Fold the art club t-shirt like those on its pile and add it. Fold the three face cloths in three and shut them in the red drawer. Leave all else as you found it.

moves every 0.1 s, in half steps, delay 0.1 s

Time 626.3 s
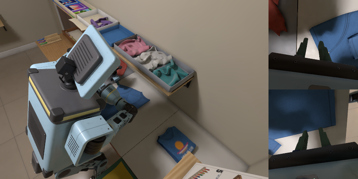C550 R437757429501600500421501438032e494713378 L468758485518597515557502418032e384690495

R465512477e493494510 L521508490500492496500
R470510480499498502500 L517504493499492497500
R476508485 L513504496499494497500
R483506489 L509504496501496498500
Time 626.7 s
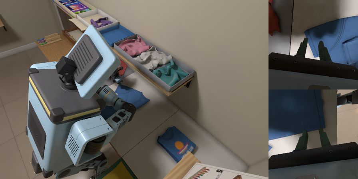C550 R430760425500600500422500437032e492712380 L472759483519597516562501421032e388692494

R490504493 L504504497
L501502498500498500500
Le502492501
hold
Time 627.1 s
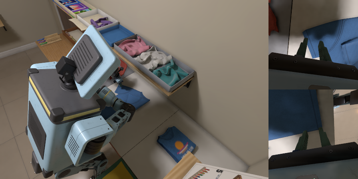C550 R428761423500600500422500437032e491713380 L473760483519597517563501423032e390692494

hold
R498516499500498500500 L504516509
R497532501 L510530516
R499538502 L510538519
